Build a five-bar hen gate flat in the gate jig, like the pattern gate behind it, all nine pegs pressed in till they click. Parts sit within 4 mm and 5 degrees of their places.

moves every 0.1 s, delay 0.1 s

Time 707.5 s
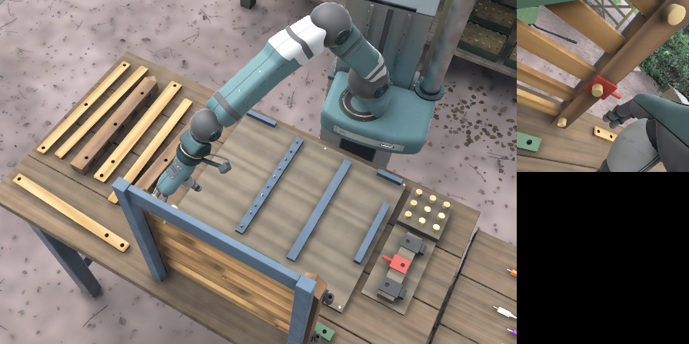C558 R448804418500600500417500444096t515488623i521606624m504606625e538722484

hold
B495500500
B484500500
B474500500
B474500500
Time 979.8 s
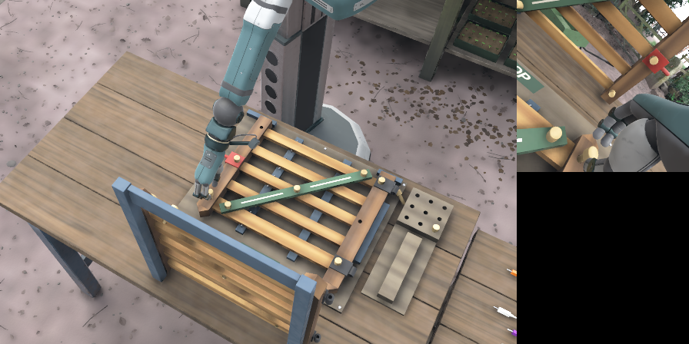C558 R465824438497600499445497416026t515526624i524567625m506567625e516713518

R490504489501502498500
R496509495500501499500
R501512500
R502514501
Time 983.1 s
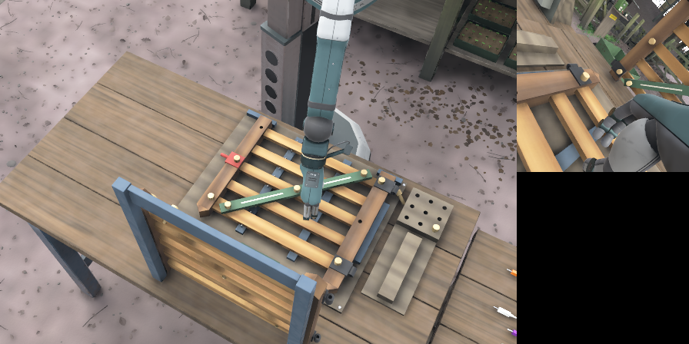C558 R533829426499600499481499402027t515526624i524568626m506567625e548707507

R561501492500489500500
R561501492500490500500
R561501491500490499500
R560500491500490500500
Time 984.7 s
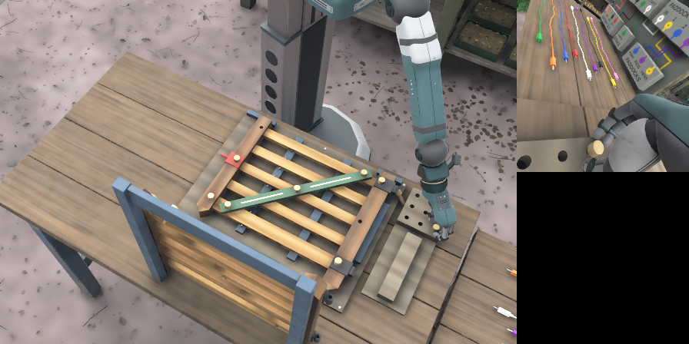C558 R617837415500600500529500404027t515526624i524568626m506567625e586725504

Rt500504500i500494500m500496500
hold
Rt500504500i500494499m500496500
Rt500504500i500496499m500496500
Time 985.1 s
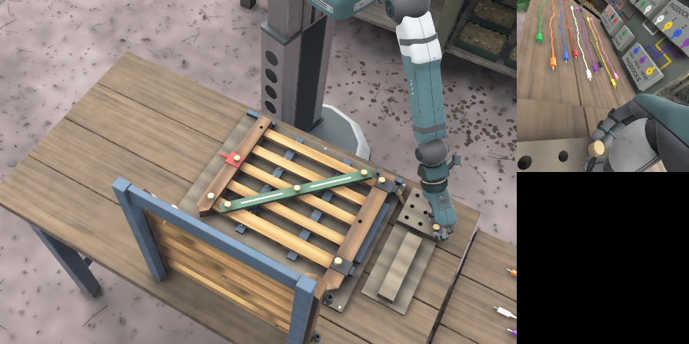C558 R617837415500600500529500404021t515529624i524564626m506565625e586725504

Ri500498500
Rm500499500
Rt500502500m500499500
Rt500504499i500498499m500498499
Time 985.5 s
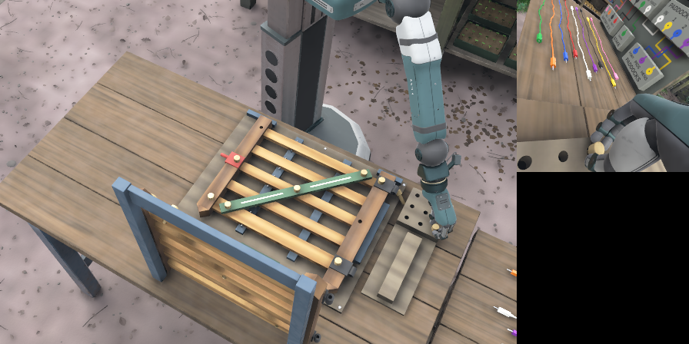C558 R617837415500600500529500404014t515532624i524561626m506561625e586725504

Rt501509497i499495498m500495498
Rt501512496i499494498m500494498
hold
hold
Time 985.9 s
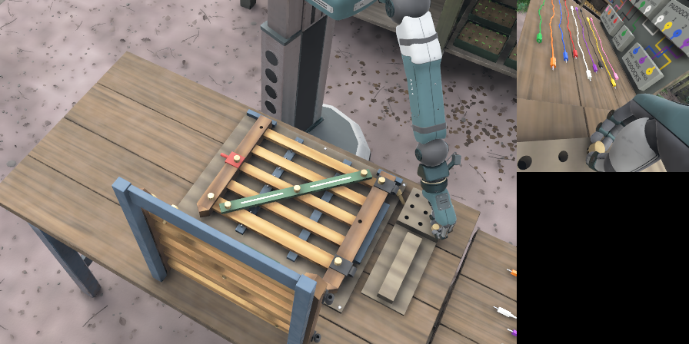C558 R617837415500600500529500404010t516534624i523560625m507560625e586725504

R497487502
R492475504500501500500
R475475511500504500500
R459482518500506500500
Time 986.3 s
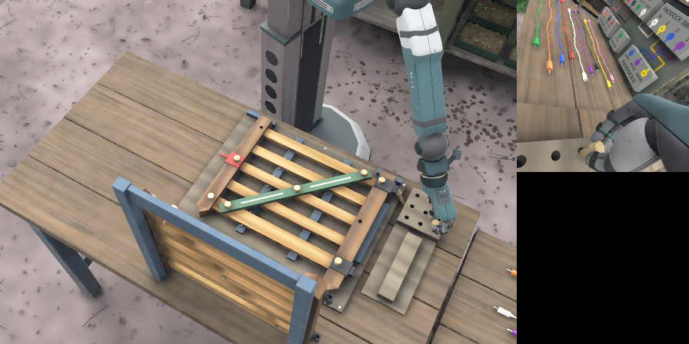C558 R614830416500600499527499404010t516535623i524560625m507560625e585719505

R450487521500507500500
R447491523501508500500
R447493525501509500500
R447493527500509500500
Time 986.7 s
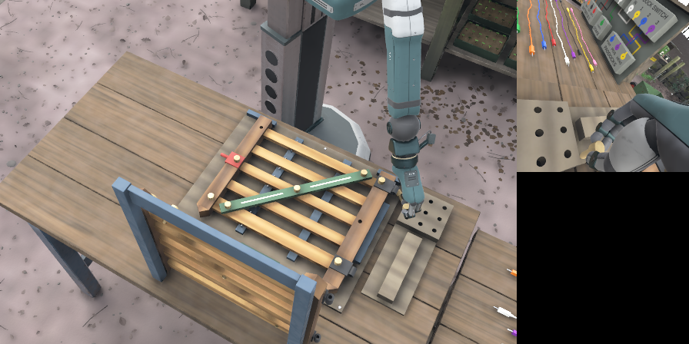C558 R596825424501600499518499402010t516535623i524560625m507560625e576705508

R448493528500508500500
R448494529501509501500
R449494531501509500500
R450494532501509500500
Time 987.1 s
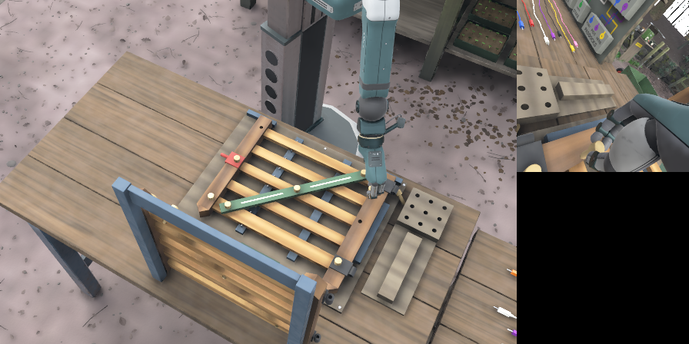C558 R571822439501600499503499400010t516535623i524560625m507560625e566695512

R451495533500510500500
R451496535500510500500
R452496536501510500500
R453497536501511500500
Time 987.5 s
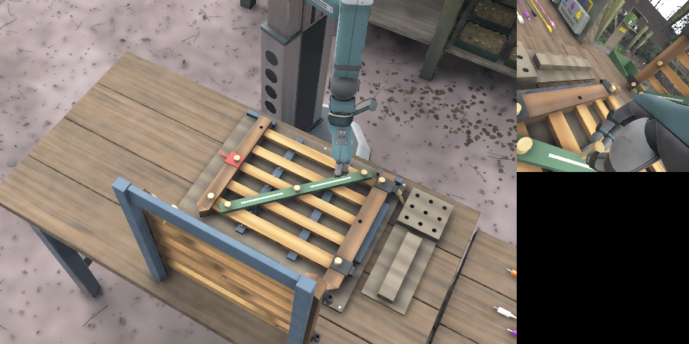C558 R553820452501600499490499401010t516535623i524560625m507560625e556687518

R453498537500511500500
R453499538500512501500
R454500539501512500500
R454501539501513500500
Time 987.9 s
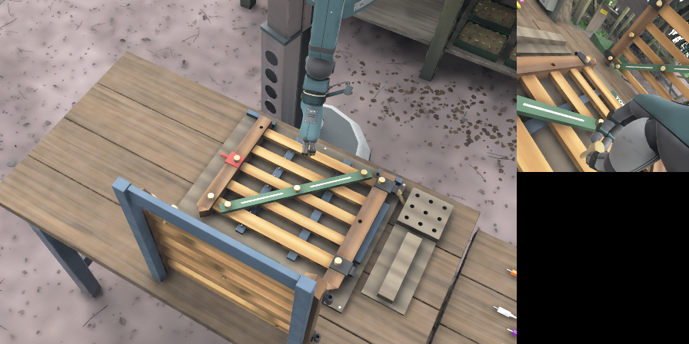C558 R534819468500600498473499404010t516535623i524560625m507560625e545683523

R454502540500514500500t500509497m499494497
R455504541500514500500
R457506540501514501500
R459506538501513501500
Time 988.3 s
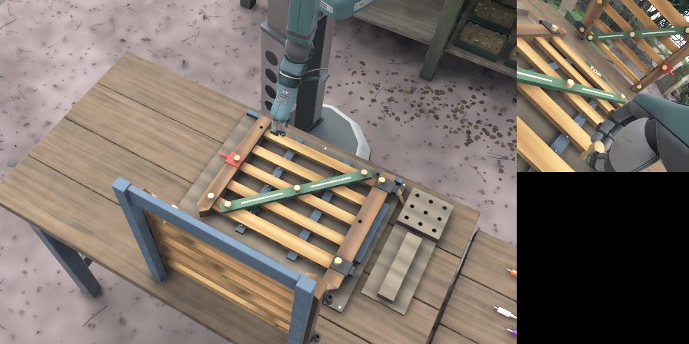C558 R513820487500600499451499413010t515535623i524560625m506559624e534681529

R467505532500511501500
R476504524500508500500
R486502513501505500500
hold
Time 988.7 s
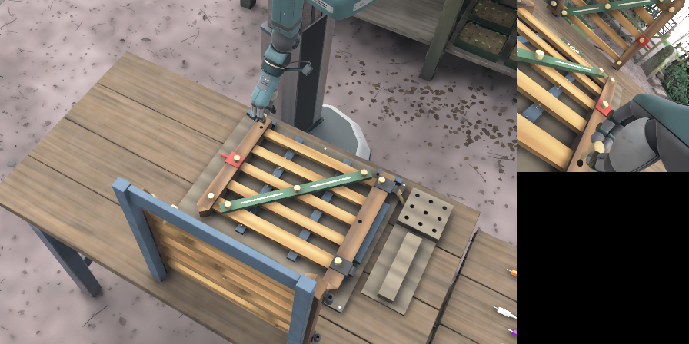C558 R502822498500600499440499420010t515535623i524560625m506559624e524682534

hold
hold
hold
hold
R499506500
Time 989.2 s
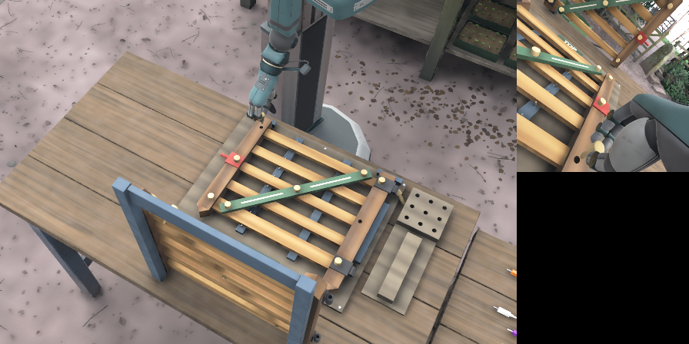C558 R501822499500600499438499421010t515535623i524560625m506559624e523682535

R499512500
R499511499
R499507500
R500505501
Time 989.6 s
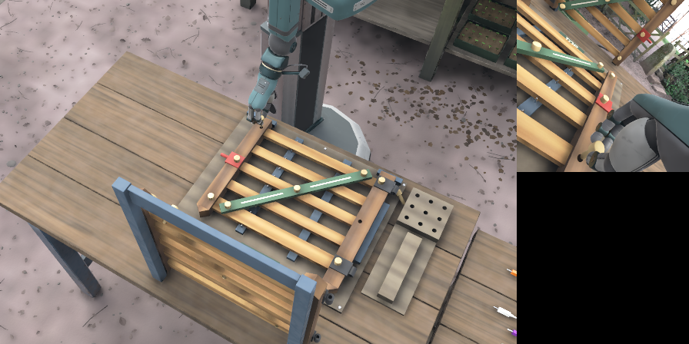C558 R500826499500600499438500421010t515535623i524560625m506559624e522685533

R500505500
R500507499
R500508500
R500505500
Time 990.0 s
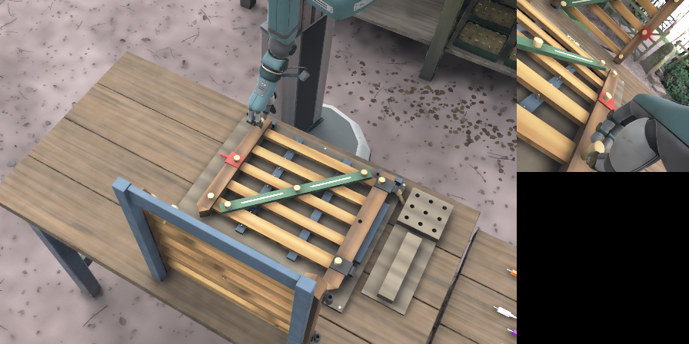C558 R500828499500600499438500421010t515535623i524560625m506559624e520688531

R500502500
hold
Ri499494498m500496498
Rt500507498i499495499m500497499
Rt500502500i500499500m500499500
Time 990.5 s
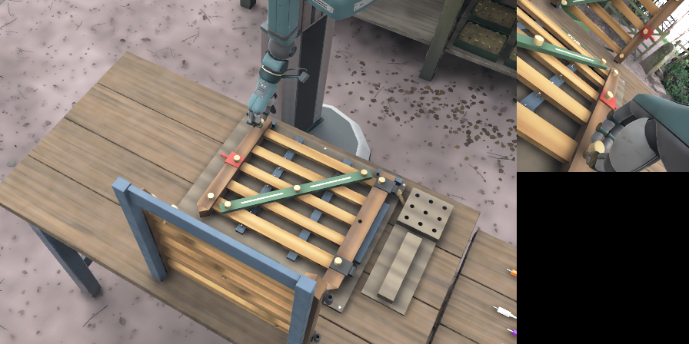C558 R500829499500600499438499421010t515535623i524560625m506559624e520689530

Rt500499500i500501500m500501500
Rt500497500i500503500m500503500
Rt500495500i500505500m500505500
R500500500t500493500i500507500m500507500
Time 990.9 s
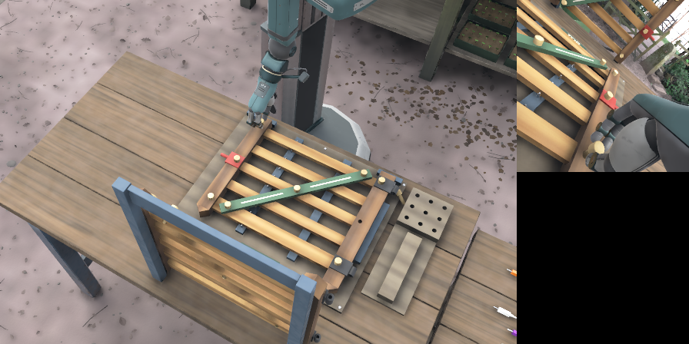C558 R500829499500600499438499421012t515533624i524561625m506560624e520689530

Rm500505501
Ri500503500m500503501
R500498500
R500490500t500500501m500501500
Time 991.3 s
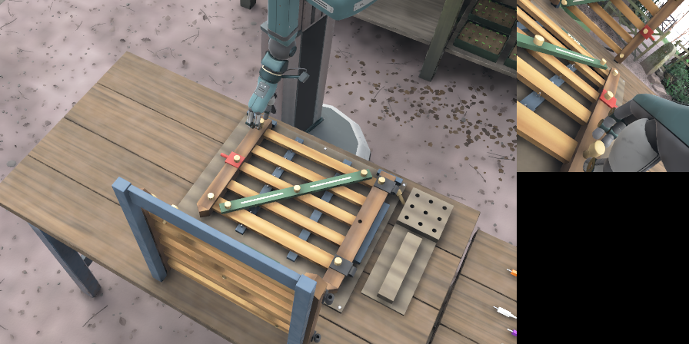C558 R500829499500600499438500421026t515526624i524568625m506567625e520689530

R499484499
R493487491
R487495484
R490503487
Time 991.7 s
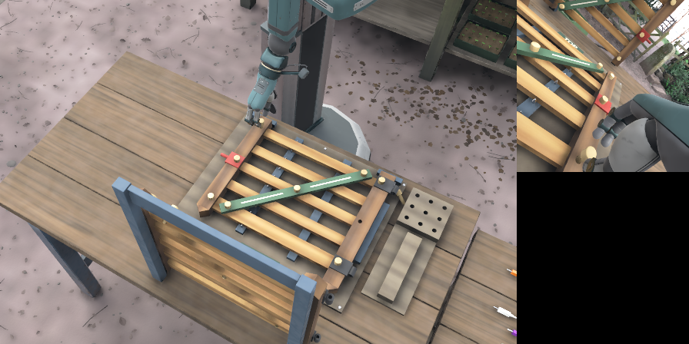C558 R499825498500600499438499421027t515526625i524568625m506568625e522685533

R497509495
R501512500
R501514501t500499500
R500511501
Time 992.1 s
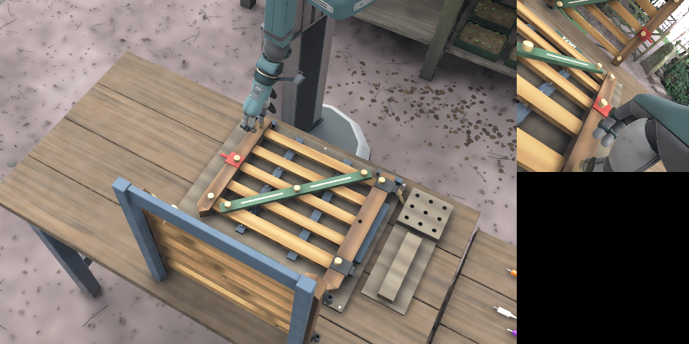C558 R497827494500600500438500421026t515527625i524568625m506568625e520688531

Rt499498500
R500508501500499501500
hold
Rt498497501
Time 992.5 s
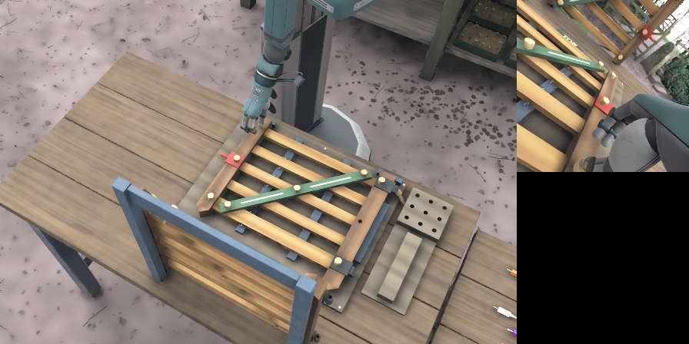C558 R497828494500600500439500421025t516528624i524568625m506568625e520689531

R500508500t498496501
R500512500
R500517501
R500519501t499497501
R500515501
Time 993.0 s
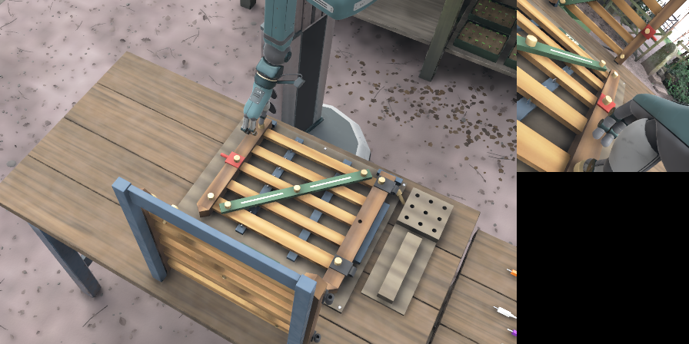C558 R497831494500600500439500421027t515526624i524568625m506568625e519691529

R500516501t499498502
R500516501
Rt500497502
R500516501499500501500
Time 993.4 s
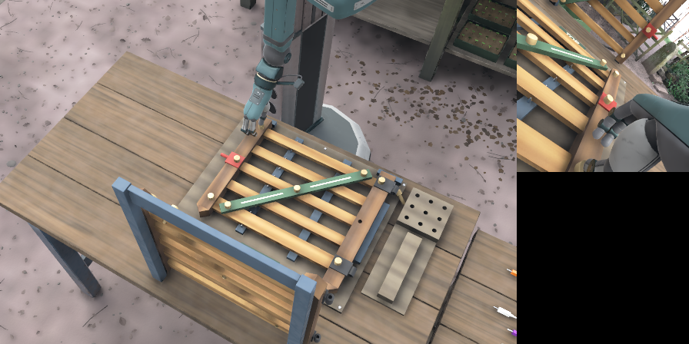C558 R497831494501600501439501421027t514526624i524568625m506568625e519691529

hold
R500515501
R500508501t501497502
R500499501
R500492501
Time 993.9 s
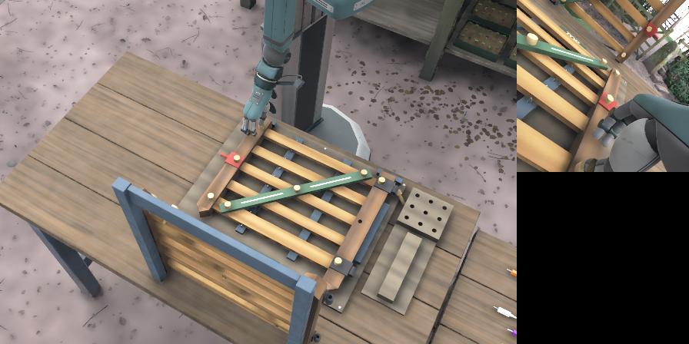C558 R497831494501600501439502421026t514526624i524568625m506568625e519691529

R500486501
R500489501t501501499
Rt500502498
Rt500502499
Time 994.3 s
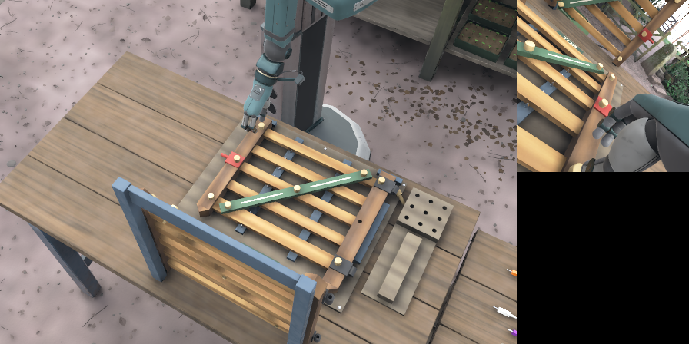C558 R497826495500600500439500421029t515523626i524568625m506568625e521687531

hold
hold
Rt500497501i500506502m500496498
Rt500485502i498518503m499484486
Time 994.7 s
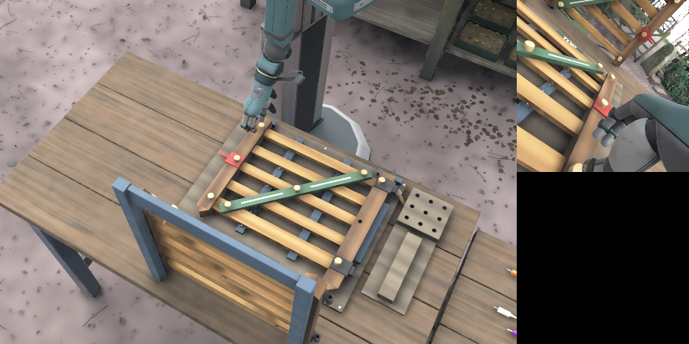C558 R497826494500600500439500421027t515525625i524568625m506568625e521687531

Rt500472500i495530500m499477469
Rt500468498i495530497m500481458
Rt500476497i494521496m501492465
Rt500487497i495510497m501498483
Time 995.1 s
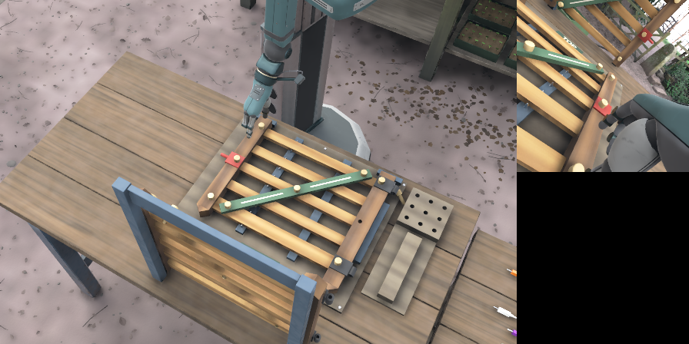C558 R497826494500600500439500421054t515501626i520596627m505545595e521687531

Rm501499494
Rm500500497
Rt500499500
B504500504
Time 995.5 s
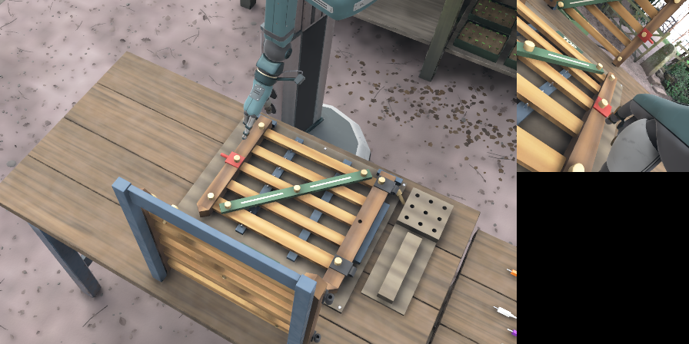C558 R497826494500600500439500421071t515488623i515606624m506543576e521687531

Rm500500499 B513500515
B525501530
R502500498 B536501544
R502500499 B546502554
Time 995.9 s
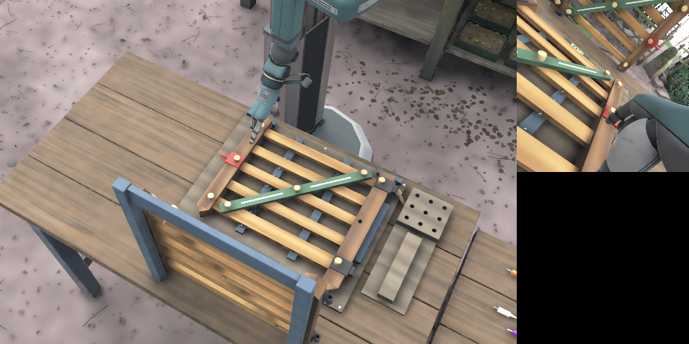C558 R502826491500600499441500419072t515488623i515606624m506544575e528687526

B552503563
R501500500 B558504570
B561504573
B562504572
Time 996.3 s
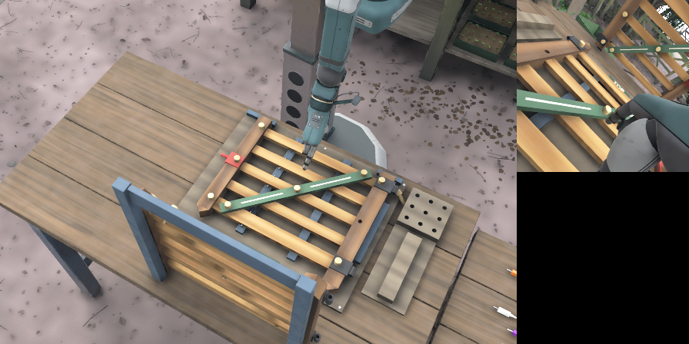C558 R543826467500600500459500409072t515488623i515606624m506543574e558687509

B560504571
B556504567
B550503560
B542502548
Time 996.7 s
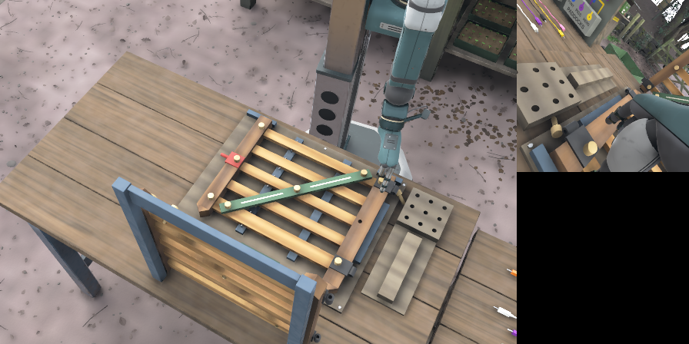C558 R591827451500600500480500402072t515488623i515606624m506543574e596687495

B532502536
B520501524
R498500500 B509501510
B507501495
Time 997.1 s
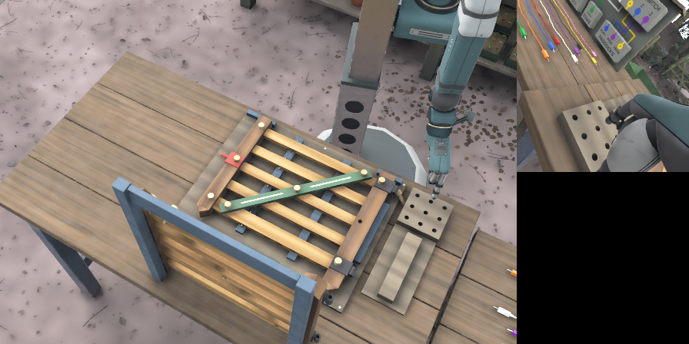C558 R617827448500600500491500400072t515488623i515606624m506543574e619687492

B516501482
R502500500 B530500467
R503500500 B542499452
B551498442
